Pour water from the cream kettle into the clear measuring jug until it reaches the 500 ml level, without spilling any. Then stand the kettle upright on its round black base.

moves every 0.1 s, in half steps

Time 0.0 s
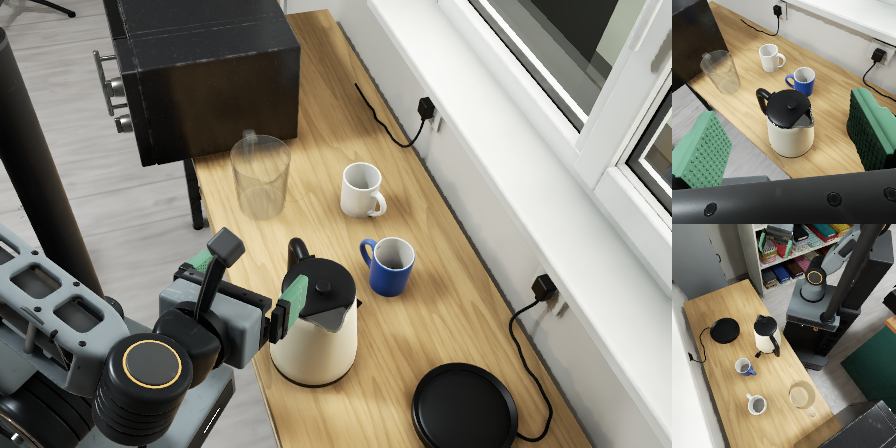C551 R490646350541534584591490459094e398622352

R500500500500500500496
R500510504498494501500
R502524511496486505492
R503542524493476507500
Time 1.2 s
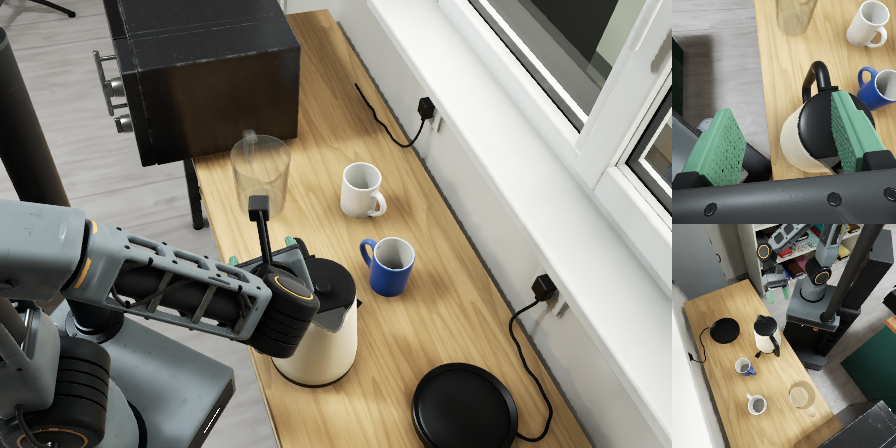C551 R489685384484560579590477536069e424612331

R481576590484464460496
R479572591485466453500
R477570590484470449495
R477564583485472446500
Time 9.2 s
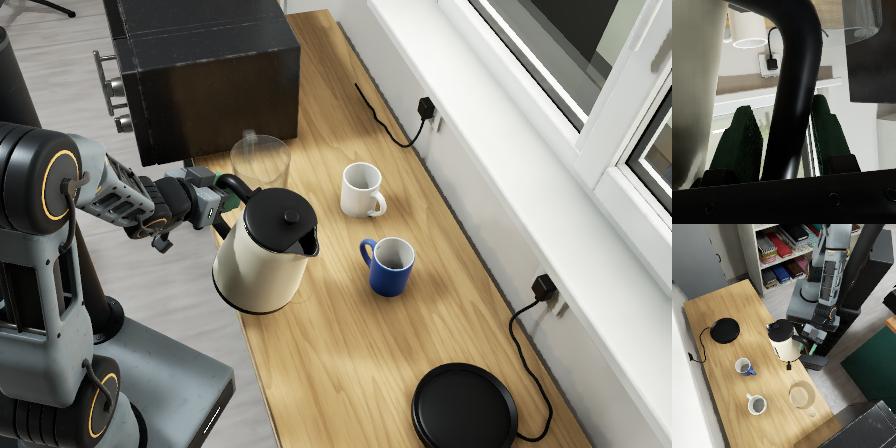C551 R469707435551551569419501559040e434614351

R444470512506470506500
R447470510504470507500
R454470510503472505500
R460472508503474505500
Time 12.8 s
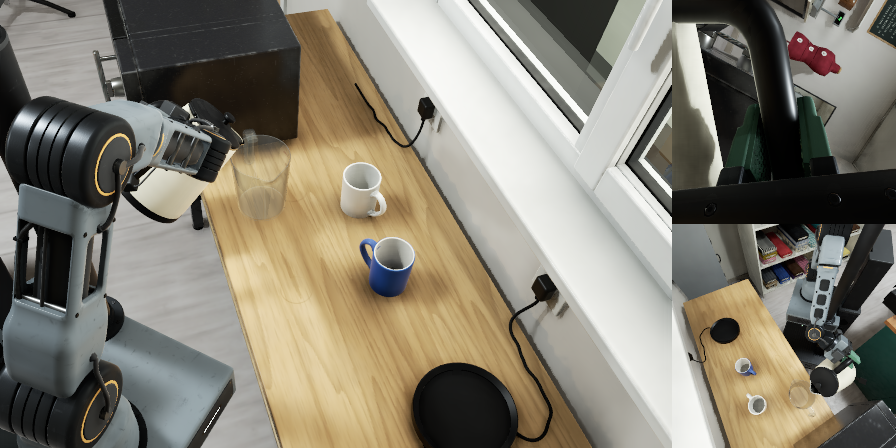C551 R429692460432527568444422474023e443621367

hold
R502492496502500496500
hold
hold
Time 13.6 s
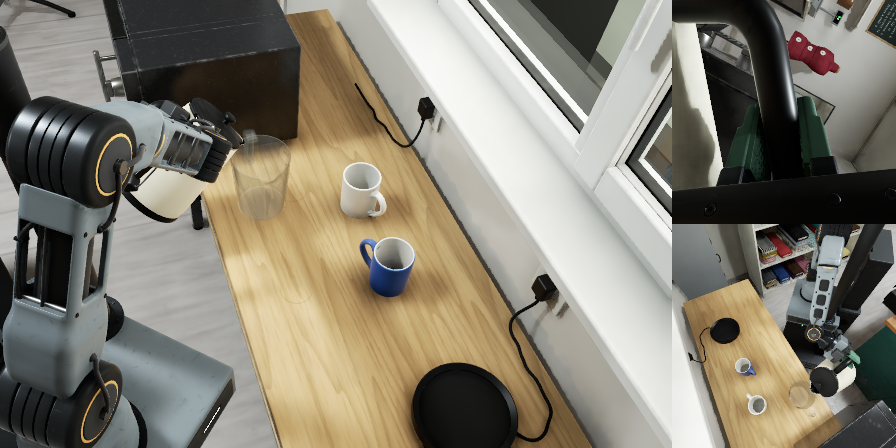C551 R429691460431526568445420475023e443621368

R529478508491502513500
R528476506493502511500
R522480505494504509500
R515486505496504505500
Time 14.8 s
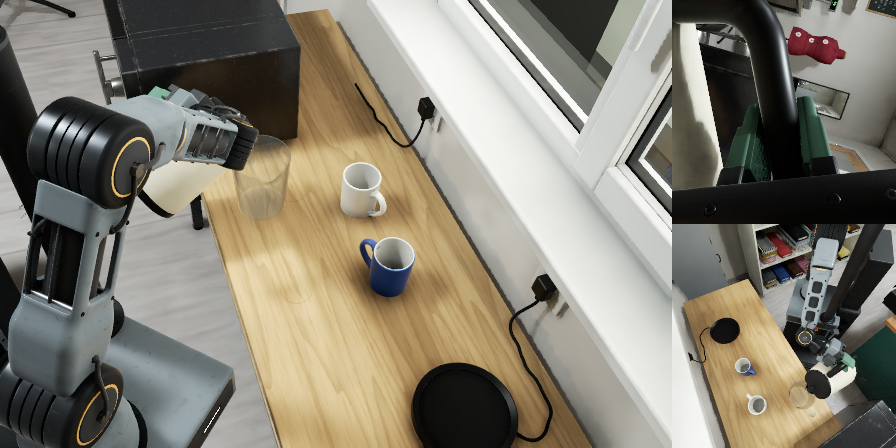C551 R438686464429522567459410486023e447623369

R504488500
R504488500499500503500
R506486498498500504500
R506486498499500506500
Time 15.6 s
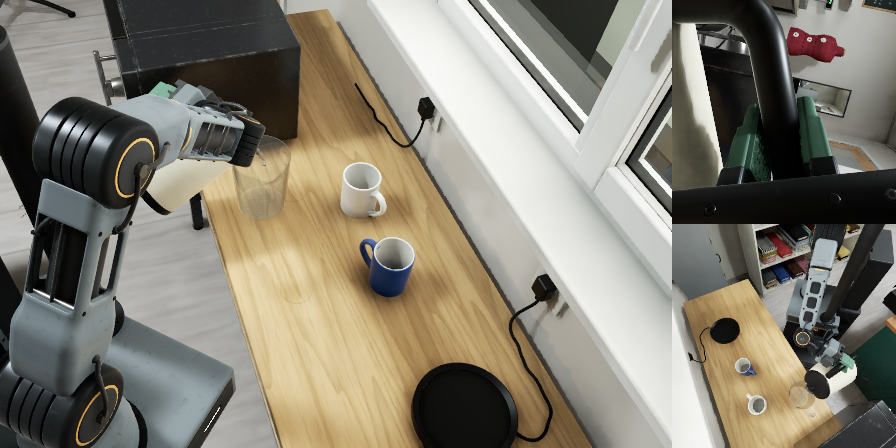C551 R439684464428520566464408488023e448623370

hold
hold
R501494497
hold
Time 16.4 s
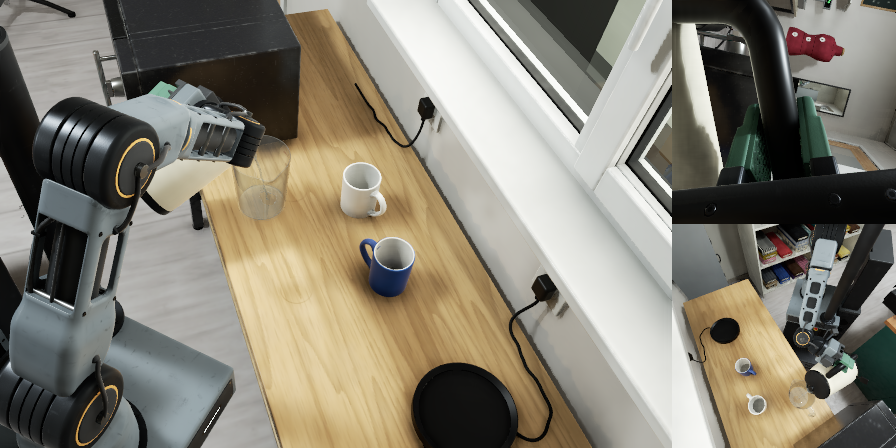C551 R439684464427519566465407488023e448623370

hold
hold
hold
hold
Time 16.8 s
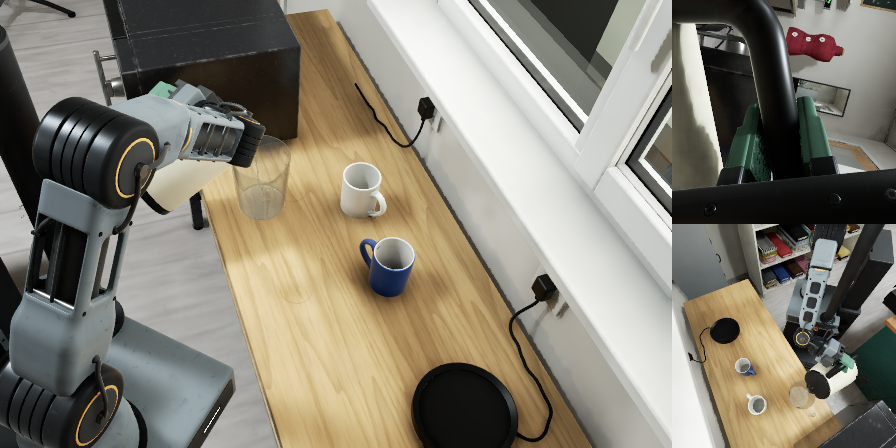C551 R439684464427519566464407488023e448623370

hold
hold
R503490498
R506488498498500504500
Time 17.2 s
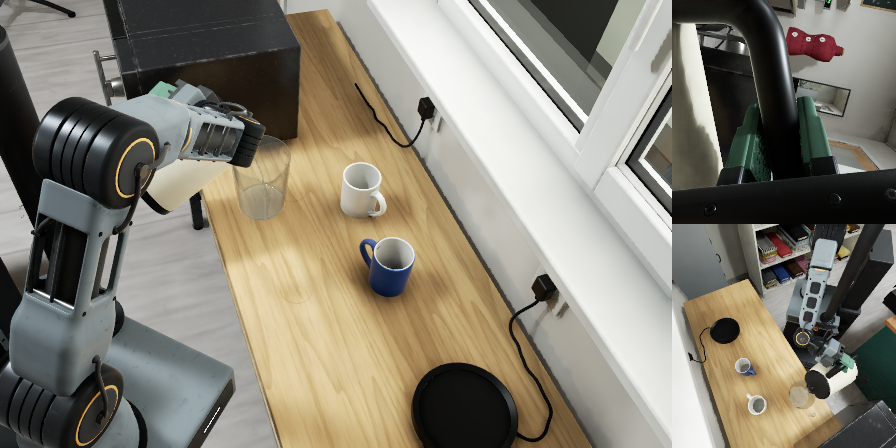C551 R439684464427519566465407488023e448623370

R506486498499500506500
R506486498499500506500
R506488501499500506500
R506488501
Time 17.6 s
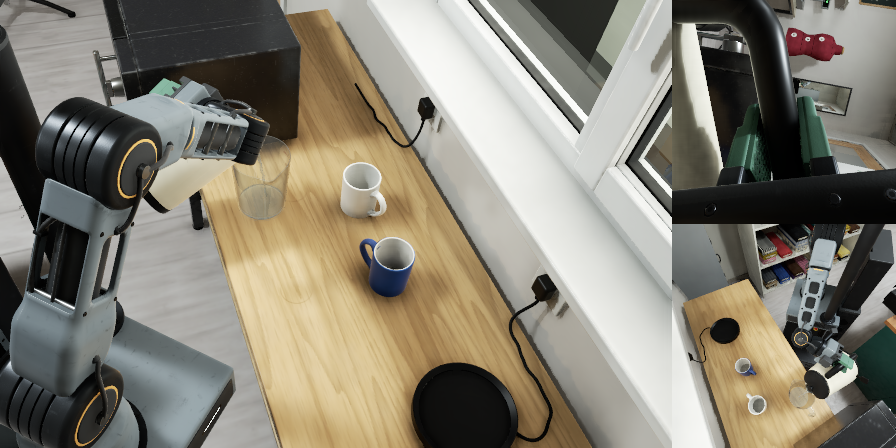C551 R441682465427518565468406490023e449624370

R506488501499502506500
R506488498
R505488497499500506500
R504488500
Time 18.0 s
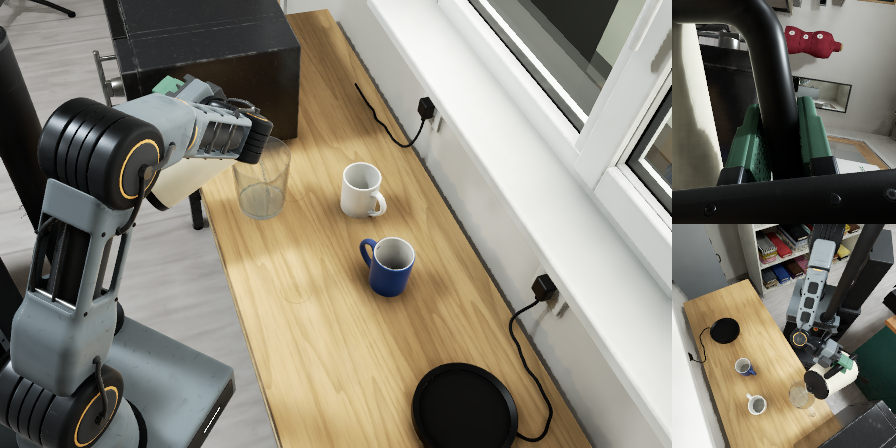C551 R442681465426517566470405491023e449624370

hold
hold
R501494497499500503500
hold
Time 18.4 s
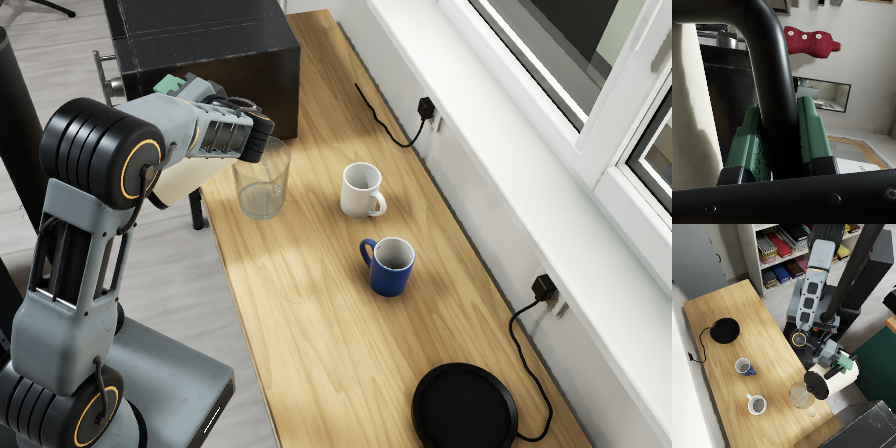C551 R442681466426516566471405491023e449624371

hold
hold
hold
hold
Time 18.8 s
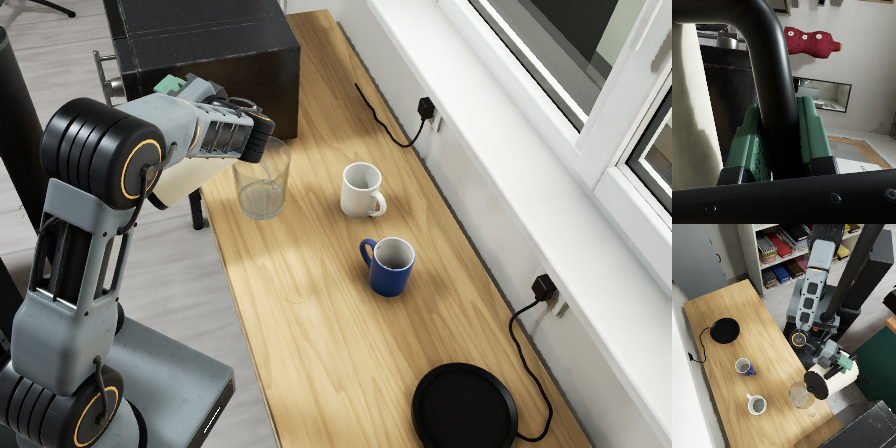C551 R442681466426516566471405491023e449624371

hold
R501492497498500504500
R504488500
R507488500499500506500
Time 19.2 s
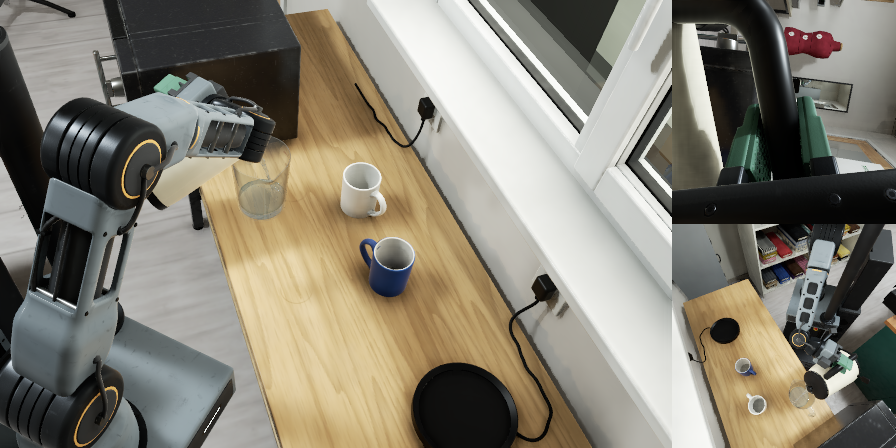C551 R443680466426516565472404492023e449624371

R507488500500500507500
R506490498497500507500
R506488498497500507500
R507486500
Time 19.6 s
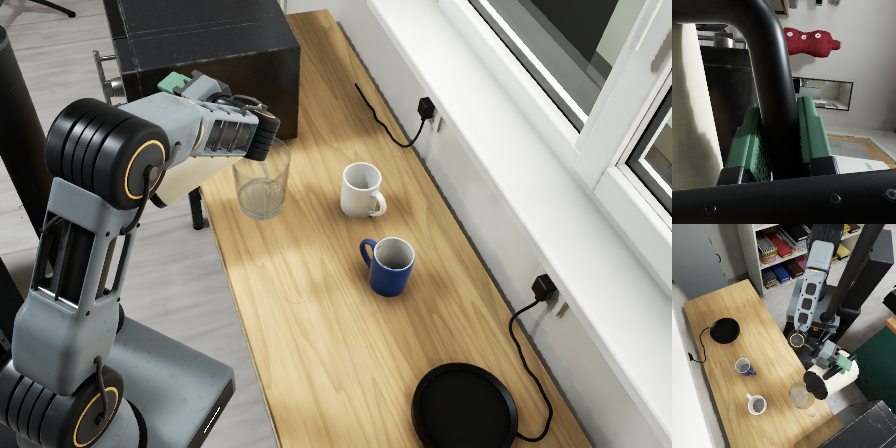C551 R444679466425514565476403493023e450625371

R506488501499500506500
R506488501497500507500
R504490500
R504490500499500506500
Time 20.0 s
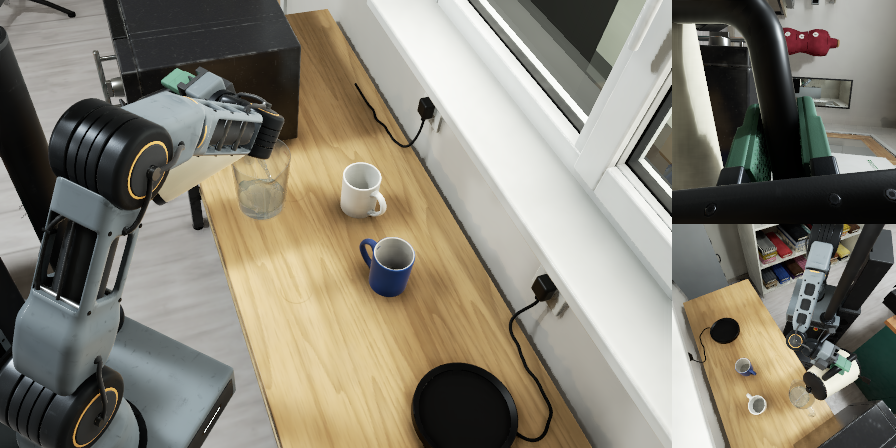C551 R446678467425513565478403494023e451625372

R504490500
hold
hold
hold
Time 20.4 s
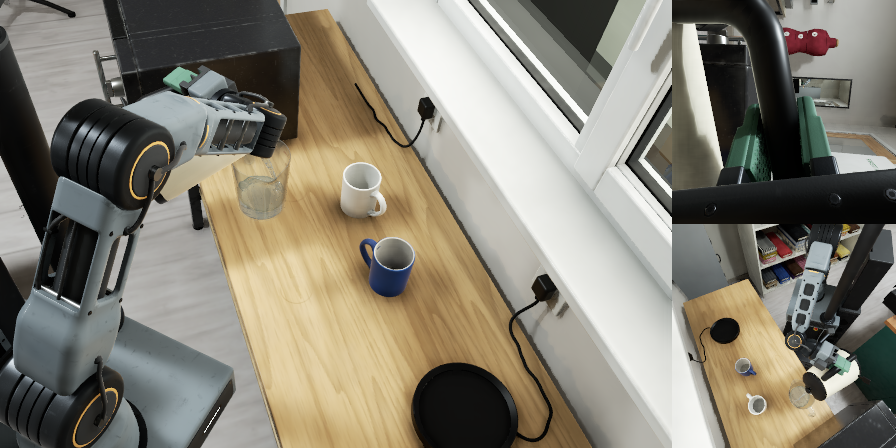C551 R446678467425512565479402494023e451625372

R499494498498500504500
hold
hold
hold
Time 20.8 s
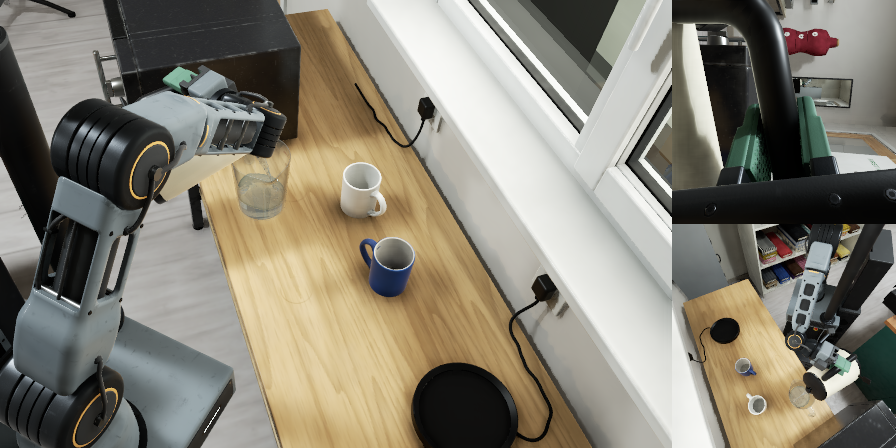C551 R446678467425512565480402495023e451625372

hold
R506490498498500508500
R513486501496500512500
R511486502
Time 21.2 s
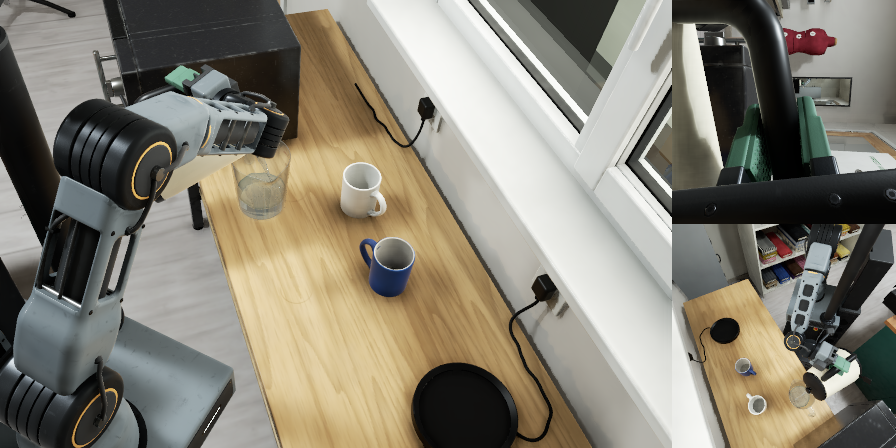C551 R447677468424510565483401496023e452626372

R506490501499500506500
R502492499
hold
hold
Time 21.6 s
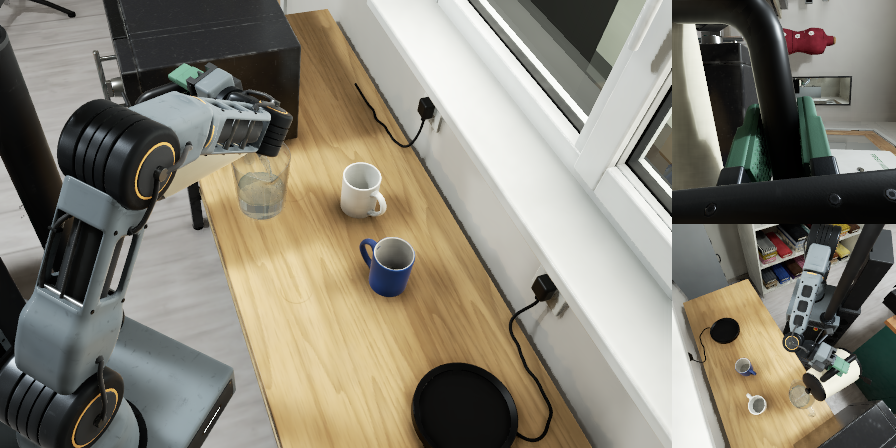C551 R448676468424509565485401496023e452626373

hold
hold
hold
hold
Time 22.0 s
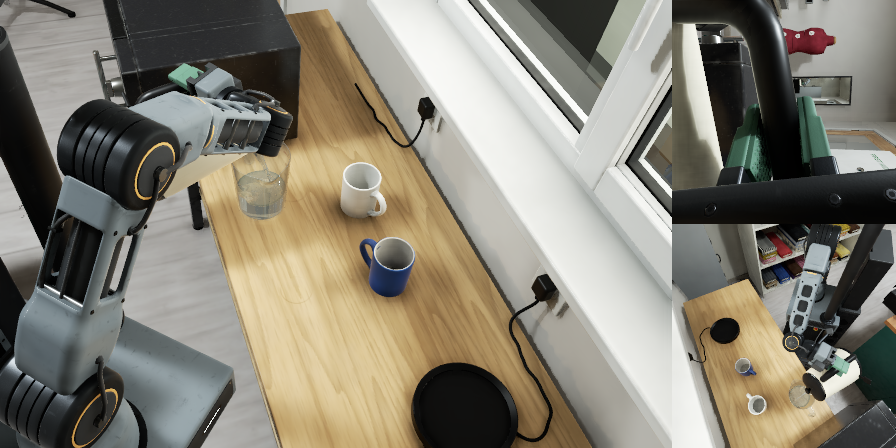C551 R448676468424510565484401496023e452626373

hold
hold
hold
hold
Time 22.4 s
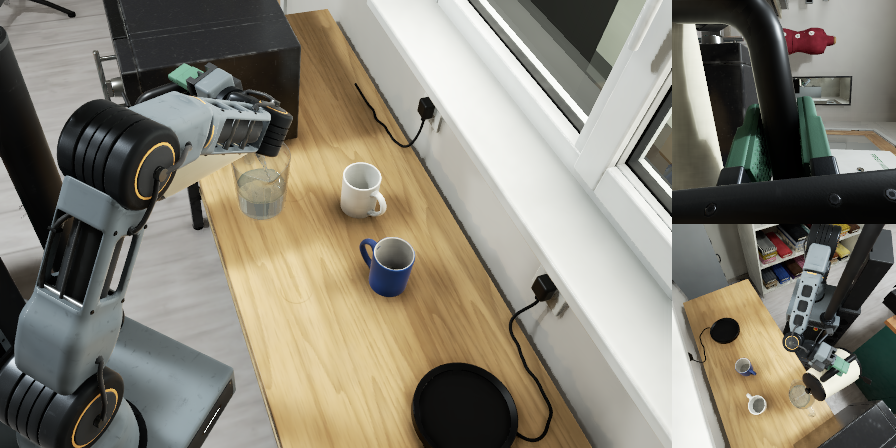C551 R448676468424510565484401496023e452626373

hold
hold
hold
hold
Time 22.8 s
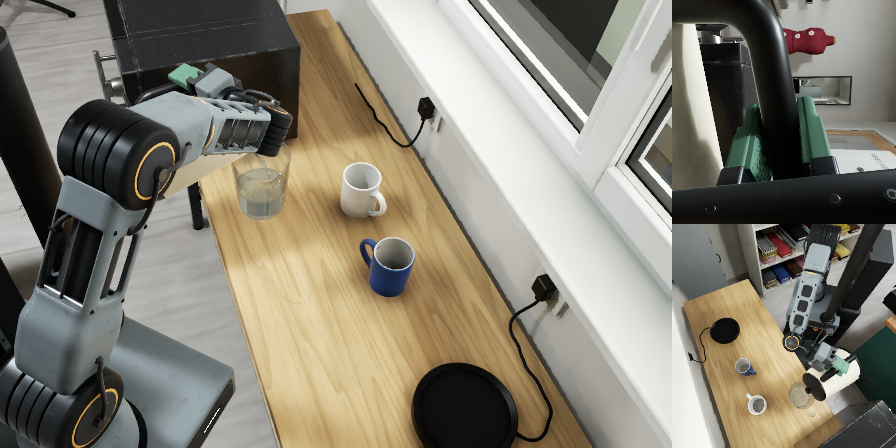C551 R448676468424510565484401496023e452626373

hold
hold
hold
hold
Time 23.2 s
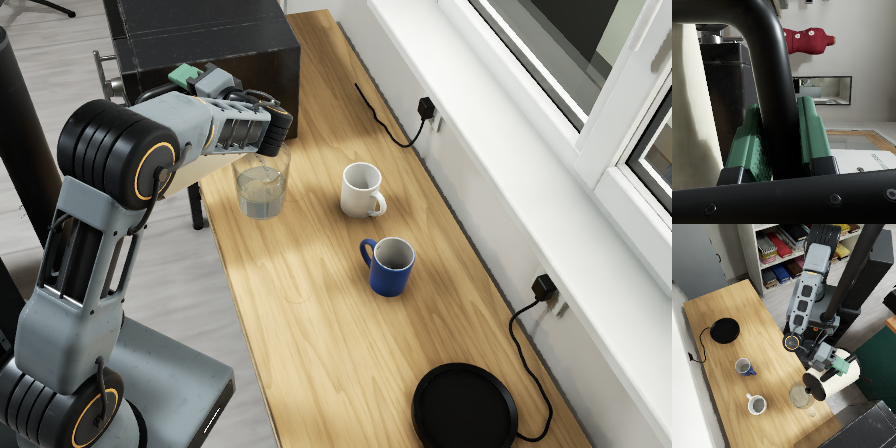C551 R448676468424509565484401496023e452626373

hold
hold
hold
hold
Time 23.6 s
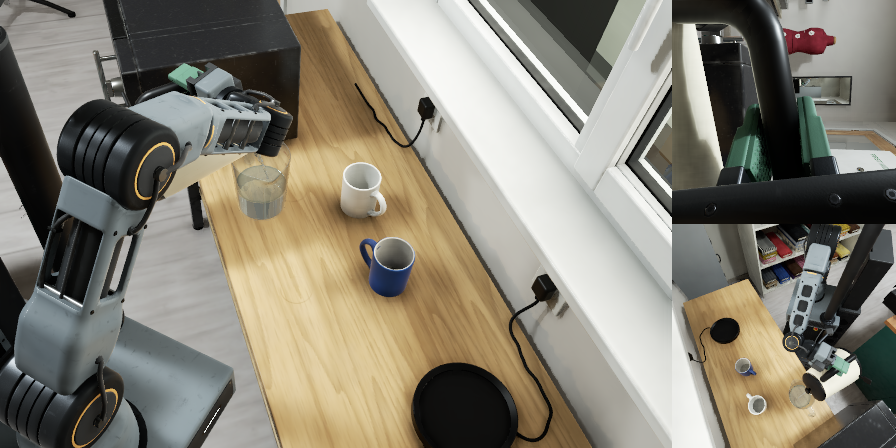C551 R448676468424510565484401496023e452626373

hold
hold
hold
hold
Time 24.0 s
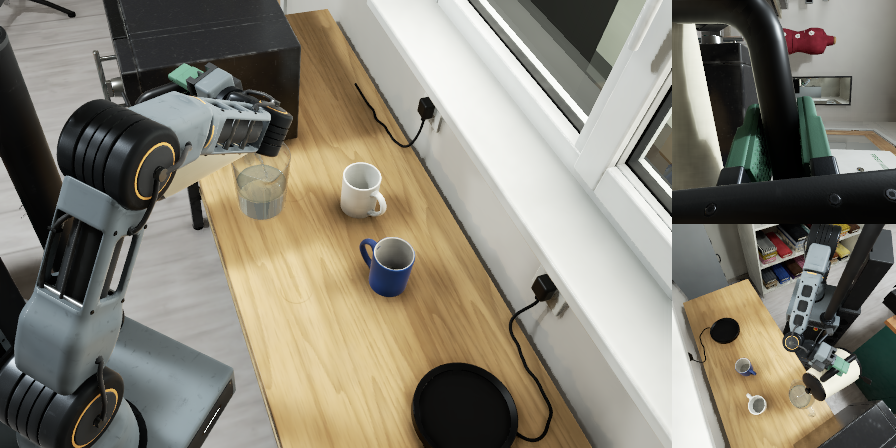C551 R448676468424510565484401496023e452626373

hold
hold
R502494499
R502492499498500504500
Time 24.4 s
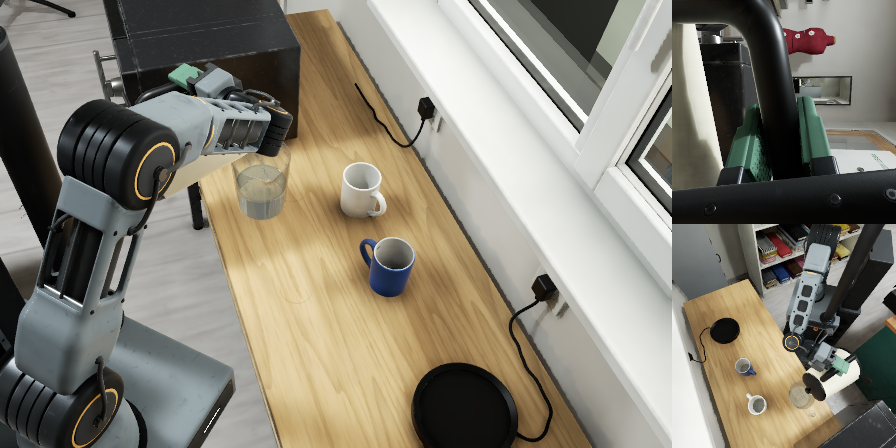C551 R448676468424510565484401496023e452626373

hold
R498494497
R491500494502500499500
R485508491505500492500
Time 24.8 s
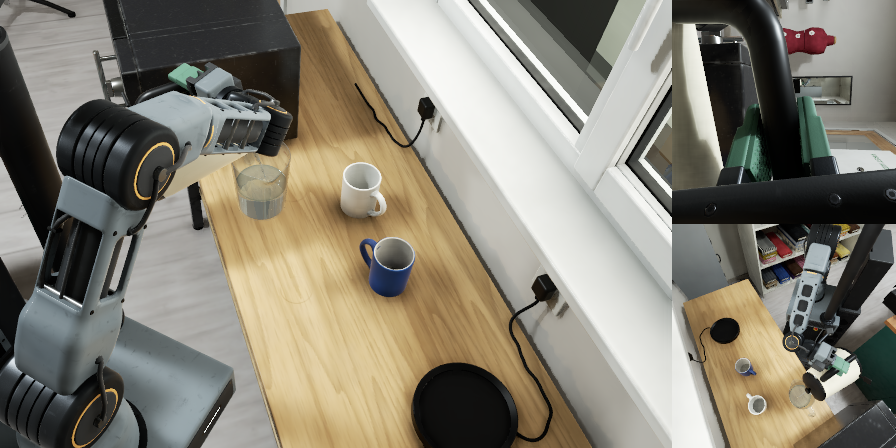C551 R448677468424510565484401496023e452626372

R475514487506500487500
R470518486507500484500
R466522484507500481500
R466526484508500479500
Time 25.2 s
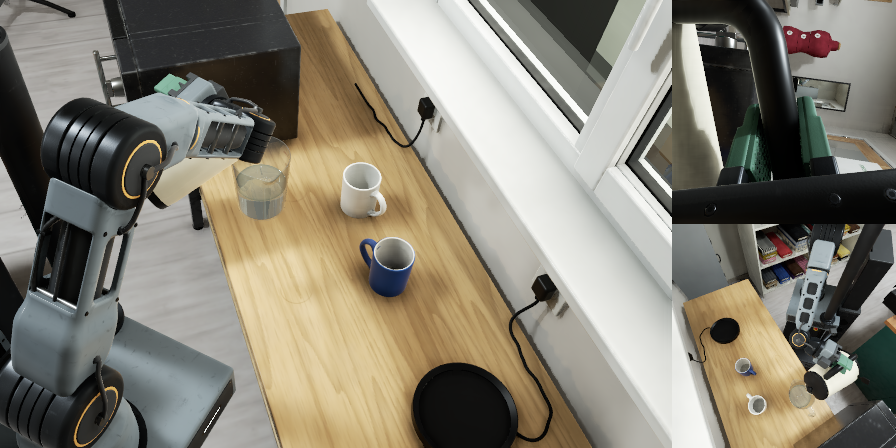C551 R442682465427516566470405490023e449624370

R469528484506500480500
R474522485507498484500
R486512490504498491500
hold
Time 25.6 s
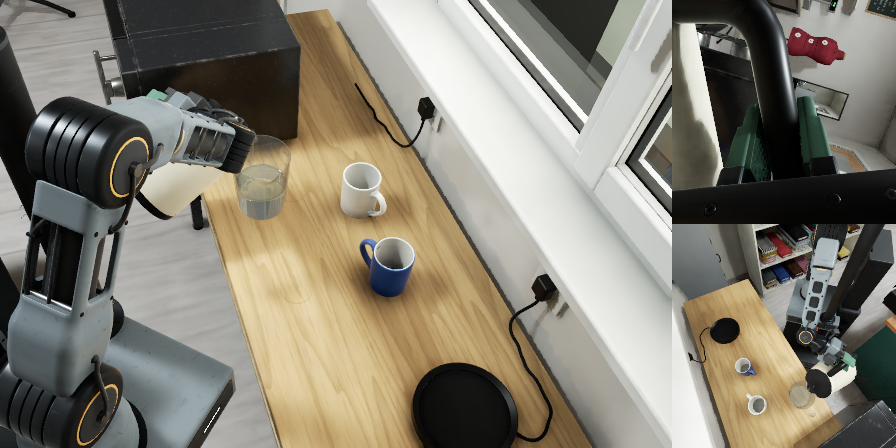C551 R436687463429522567458411485023e446623369

hold
hold
R501494497502500499500
hold
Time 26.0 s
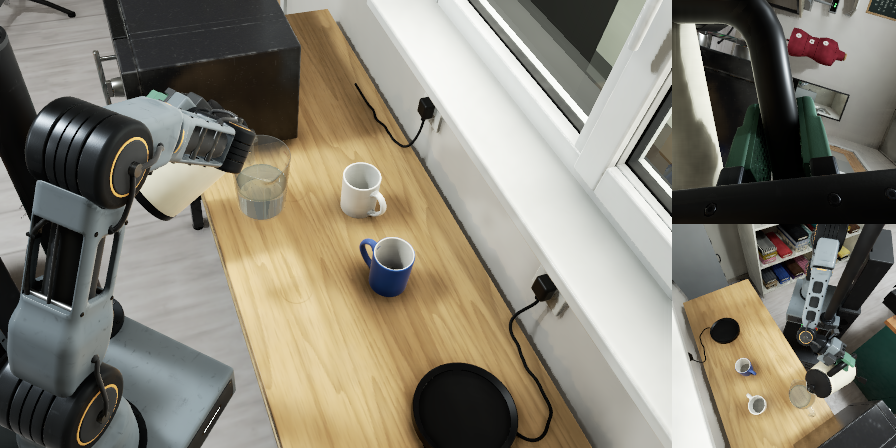C551 R436687463429523567458411485023e446623369

hold
hold
hold
hold
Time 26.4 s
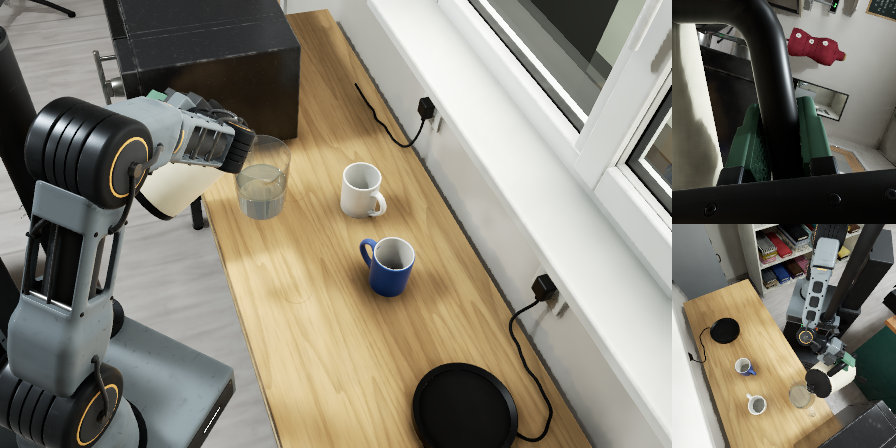C551 R436687463429523567457411485023e446623369

hold
hold
R507486489502502496500
R516478476503502493500
